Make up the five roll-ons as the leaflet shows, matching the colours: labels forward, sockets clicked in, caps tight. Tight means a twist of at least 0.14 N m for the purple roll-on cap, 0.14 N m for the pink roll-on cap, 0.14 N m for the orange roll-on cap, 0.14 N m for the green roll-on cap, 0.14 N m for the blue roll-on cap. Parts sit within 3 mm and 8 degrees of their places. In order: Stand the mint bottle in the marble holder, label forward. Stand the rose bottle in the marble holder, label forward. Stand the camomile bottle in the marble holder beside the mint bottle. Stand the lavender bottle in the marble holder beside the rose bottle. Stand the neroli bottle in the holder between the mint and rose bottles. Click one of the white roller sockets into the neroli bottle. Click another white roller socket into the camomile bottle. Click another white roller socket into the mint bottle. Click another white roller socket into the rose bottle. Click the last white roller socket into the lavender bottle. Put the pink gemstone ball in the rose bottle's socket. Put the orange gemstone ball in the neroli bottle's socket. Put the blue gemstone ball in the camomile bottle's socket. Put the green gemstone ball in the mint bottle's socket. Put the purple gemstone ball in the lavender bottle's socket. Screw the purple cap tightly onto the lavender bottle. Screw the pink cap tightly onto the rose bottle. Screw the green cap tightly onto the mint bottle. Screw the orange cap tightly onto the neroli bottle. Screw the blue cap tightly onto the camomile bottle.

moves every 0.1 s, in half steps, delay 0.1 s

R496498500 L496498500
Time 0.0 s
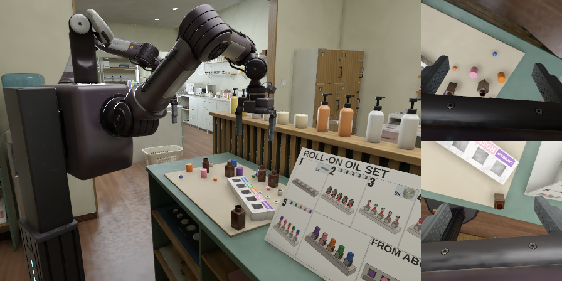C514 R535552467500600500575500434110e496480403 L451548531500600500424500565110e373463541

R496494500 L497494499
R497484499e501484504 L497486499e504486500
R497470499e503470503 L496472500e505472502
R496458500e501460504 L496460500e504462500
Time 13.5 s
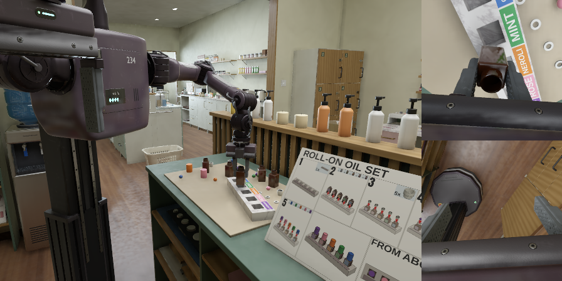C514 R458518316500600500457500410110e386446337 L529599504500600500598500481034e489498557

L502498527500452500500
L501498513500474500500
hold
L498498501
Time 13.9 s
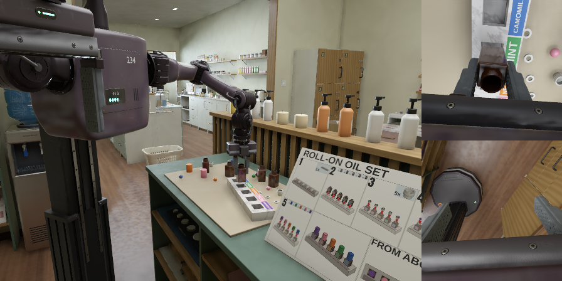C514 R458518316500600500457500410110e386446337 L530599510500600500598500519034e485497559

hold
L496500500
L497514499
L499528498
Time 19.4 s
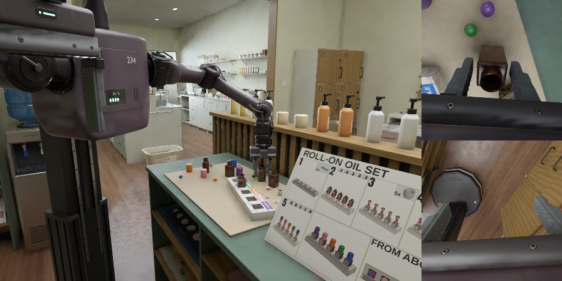C514 R458518316500600500457500410110e386446337 L557612542500600500600500498048e495502553

hold
hold
hold
L495474498
L494448490
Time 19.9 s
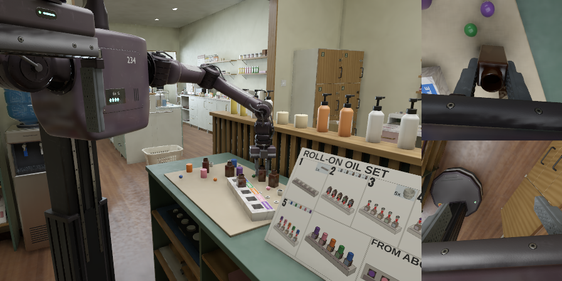C514 R458518316500600500457500410110e386446337 L557611542500600500600500498034e495502553

L486436469500498500500
L478436444500494500500
L472458423500492500500
L469482411500492500500
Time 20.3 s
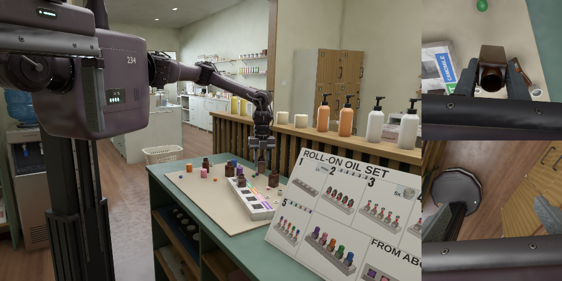C514 R458518316500600500457500410110e386446337 L555599535501600500600499500034e491499556

L470494407500492500500
L468498407501492502500
L468500407498492501500
L467500406498490501500
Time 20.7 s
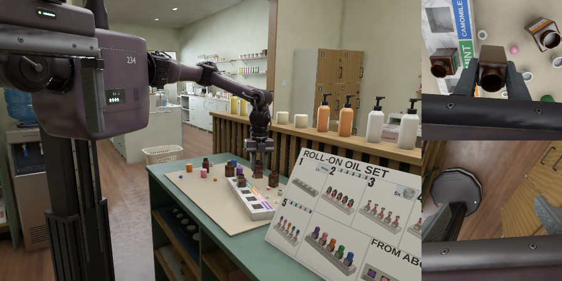C514 R458518316500600500457500410110e386446337 L548597513500600500600500507034e493499555

L466498408500490500500e538502472
L468498407500492500500e544502463
L468498409500492500500e543508462
L468502414500492500500e540514460
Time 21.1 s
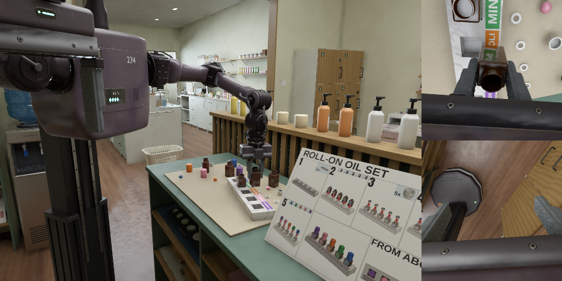C514 R458518316500600500457500410110e386446337 L542597494500600500599500514034e500500549

L475502432498494501500
L482502453498496501500
L489500478
L496498495
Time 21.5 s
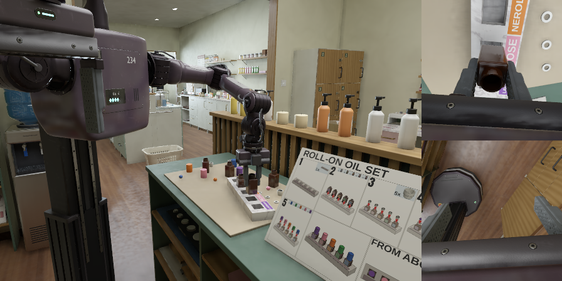C514 R458518316500600500457500410110e386446337 L536598478500600500598500518034e507503542

hold
hold
hold
hold
hold
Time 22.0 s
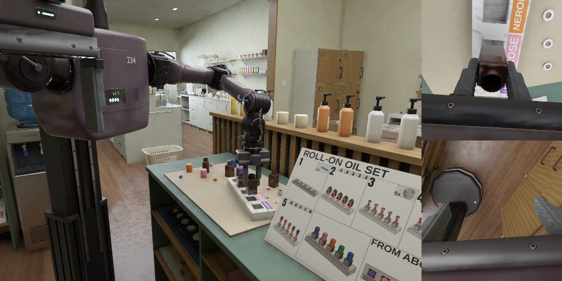C514 R458518316500600500457500410110e386446337 L536598478500600499598500518034e507503541

L499500503
hold
hold
hold
L498514501
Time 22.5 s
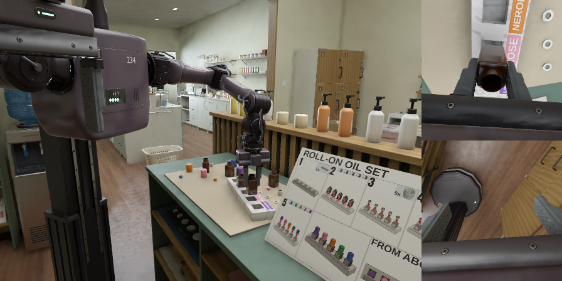C514 R458518316500600500457500410110e386446337 L536599478500600500598500518034e507503541

L500530500
L497532499
L498528501
L498528501
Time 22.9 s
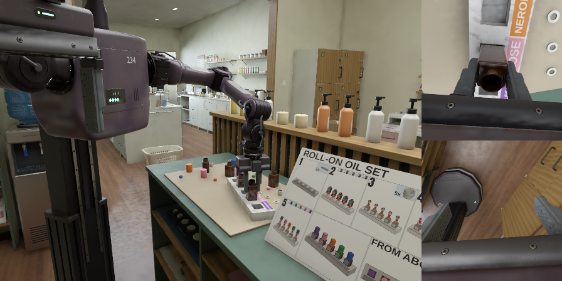C514 R458518316500600500457500410110e386446337 L536605478500600500598500518034e508505540

L498528501
L498516501
hold
L498498501
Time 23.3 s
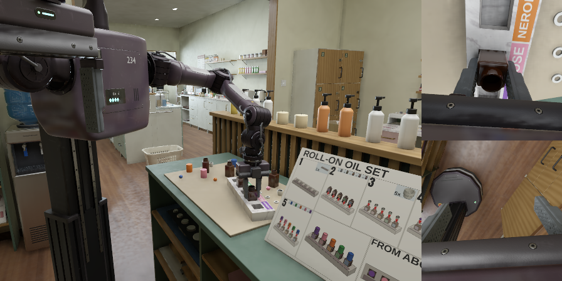C514 R458518316500600500457500410110e386446337 L536610478500600499598500518034e509507539

hold
L498498501500498500514
hold
hold
hold
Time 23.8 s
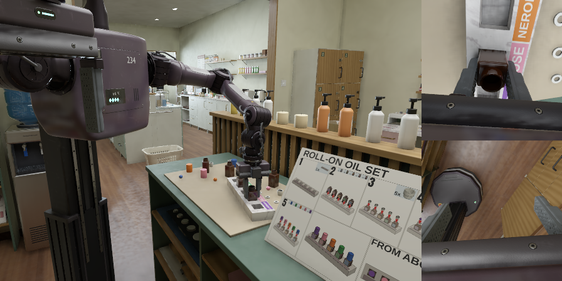C514 R458518316500600500457500410110e386446337 L536610478500600500598500519034e509507539

hold
hold
L497496503
L498474505500502500500
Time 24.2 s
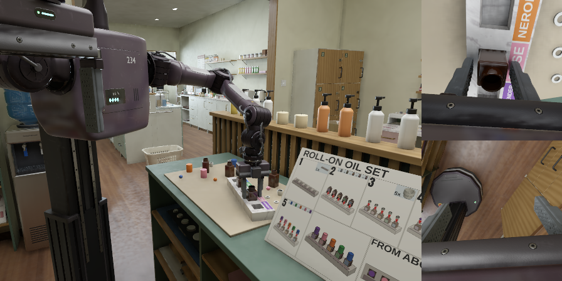C514 R458518316500600500457500410110e386446337 L536609478500600500598500519048e509507539

L497448510500504500500
L493430526500510500500
L488428550502520499500
L483450576500528500500
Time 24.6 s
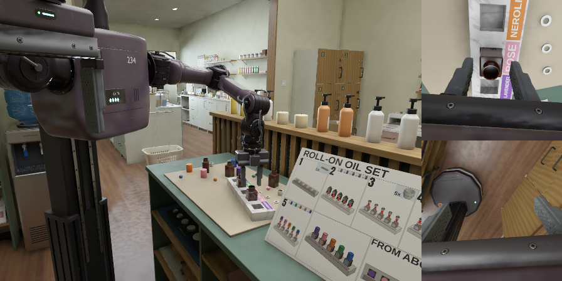C514 R458518316500600500457500410110e386446337 L536600481500600500599500515048e506503543

L479478594500536500500
L480494602500538500500
L480500602501538502500
L480502601501540502500
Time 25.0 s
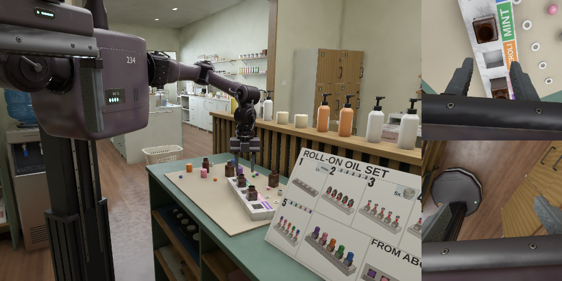C514 R458518316500600500457500410110e386446337 L532593503500600499599500486048e491498556

L479502599500540500500
L477502599499540498500e429488528
L478502601502540499500e430490525
L478500601502538499500
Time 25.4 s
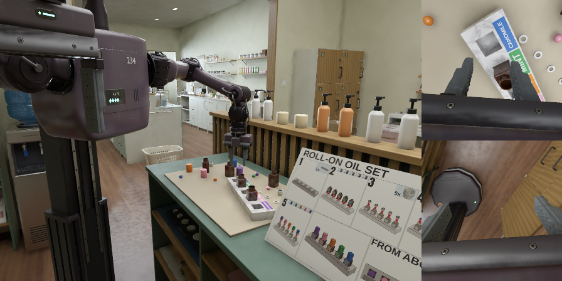C514 R458518316500600500457500410110e386446337 L527594526500600500590500457048e474494564

L479502599500538500500
L479504599500540500500
L481504594500538500500
L484506575500530500500
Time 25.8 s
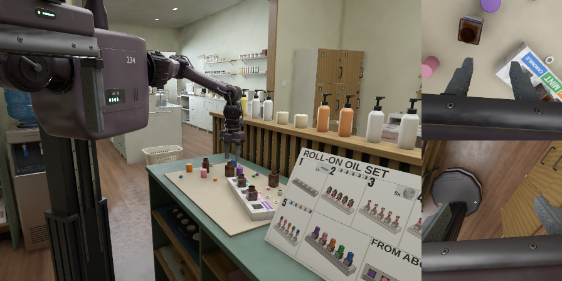C514 R458518316500600500457500410110e386446337 L523594548500600500573500432048e462491567

L489508549502520499500
L492506524
Le498506501
L497498499500500500500
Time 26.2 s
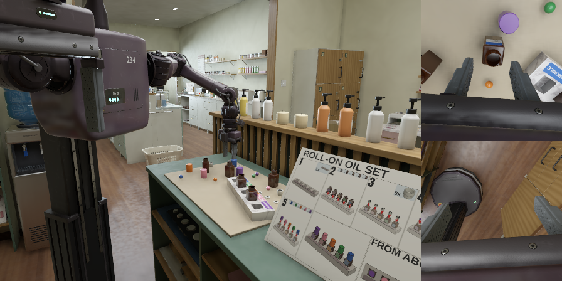C514 R458518316500600500457500410110e386446337 L521596557500600500565500424048e459489567

hold
L497502499
L499516496
L500532496
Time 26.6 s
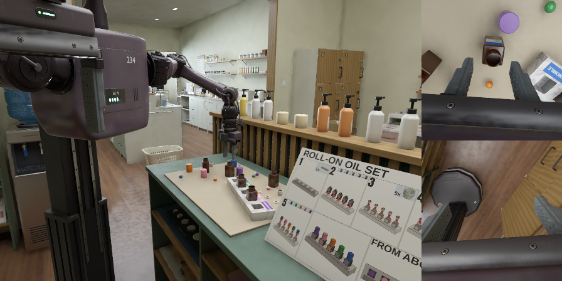C514 R458518316500600500457500410110e386446337 L521596557500600500564500424048e458490567

L499544498500502500500
L499546498
L497544499
L497538499
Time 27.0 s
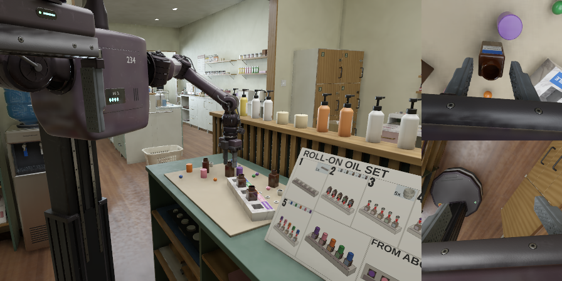C514 R458518316500600500457500410110e386446337 L522607556500600500564500423048e464491567

L497522499
L497508499
L498502501
hold
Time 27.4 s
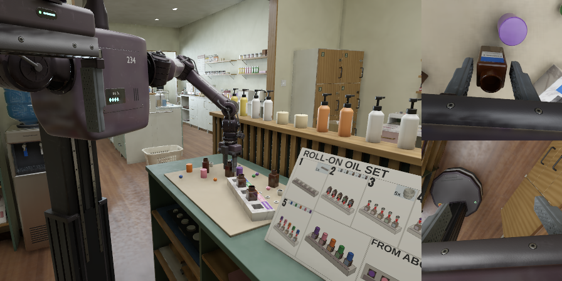C514 R458518316500600500457500410110e386446337 L522611557500600500564500423048e467492566

L497498499
L497498499499500498475
hold
hold
hold
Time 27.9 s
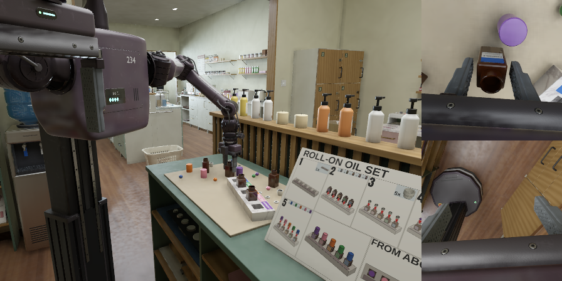C514 R458518316500600500457500410110e386446337 L522612557500600499564499423046e467492566

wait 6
L497498499
hold
hold
L497476497
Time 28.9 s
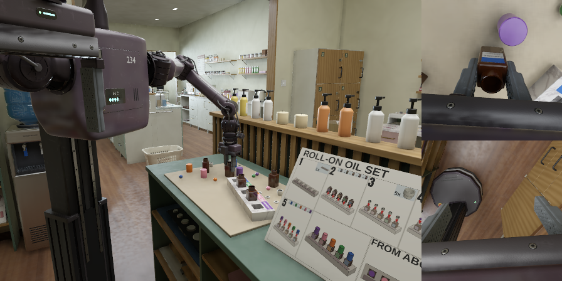C514 R458518316500600500457500410110e386446337 L522612557500600500564499423034e467492566

L497454493500502500500e472498505
L503446469500514500500
L509448441500526500500
L513464419500534500500
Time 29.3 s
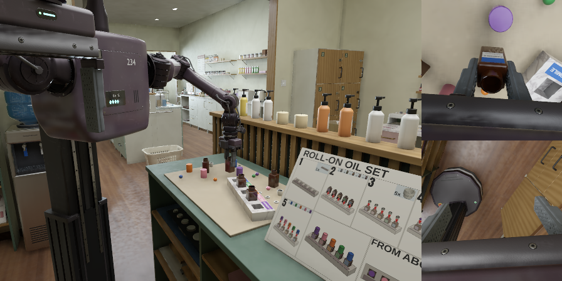C514 R458518316499600500457500410110e387447337 L522604554500600499560499420034e462491567

L514484411501540502500
L514492411501540502500
L513494418500538500500
L508494434499530498500
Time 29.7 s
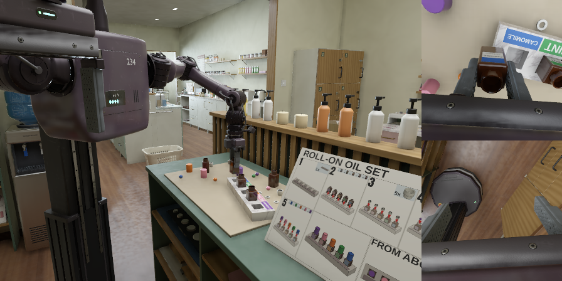C514 R458518316500600500457500410110e387447337 L526599532500600500531500405034e469493565

L504496455499520498500
L502496478
L499498492500502500500
L497498499
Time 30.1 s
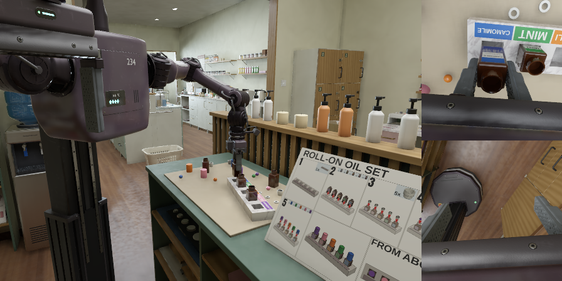C514 R458518316500600500457500410110e386447337 L527598524500600500519500402034e475494564

hold
hold
hold
L497514499
L497530499
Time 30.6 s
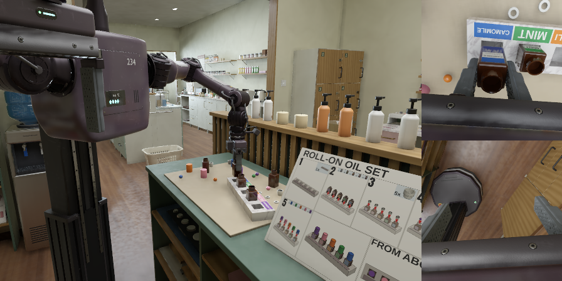C514 R458518316500600500457500410110e386447337 L527598524500600500519500402034e475494564

L498532501
L498528501
L498528501
L498526501
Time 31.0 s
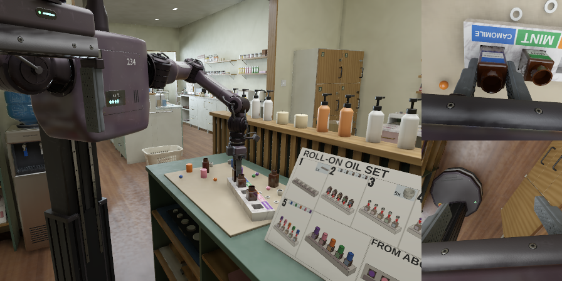C514 R458518316500600500457500410110e386447337 L527605524500600500519500402034e478495563

L496516500
hold
hold
L498498501500500500514
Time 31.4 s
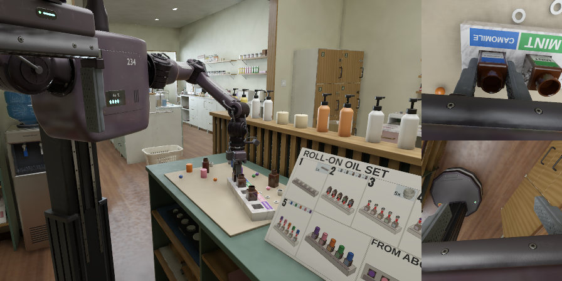C514 R458518316500600500457500410110e386447337 L527610524500600500519500402034e480496562

hold
hold
hold
hold
hold
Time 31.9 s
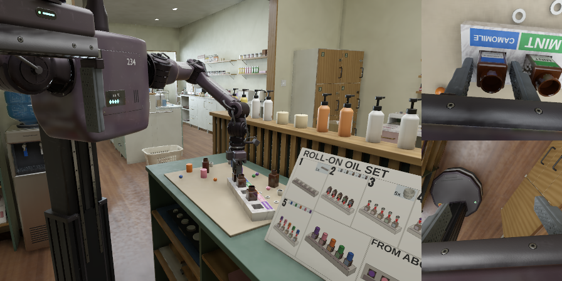C514 R458518316500600500457500410110e386447337 L527609524500600500519500402048e480496562

L497494499
L498474501
L495450504500496500500
L486430514500488500500
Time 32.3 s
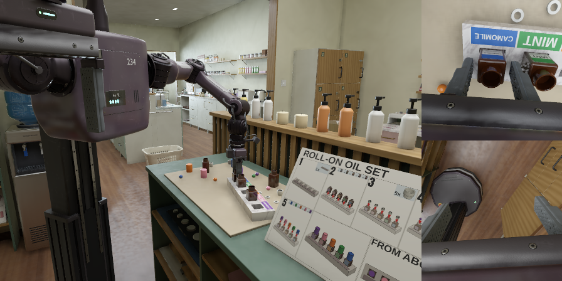C514 R458518316500600500457500410110e386447337 L527607524500600500519500402048e479496562

L477420528500478500500
L463434547500462500500e428480518
L450456565500448500500e418482515
L444480576498440501500e419480508
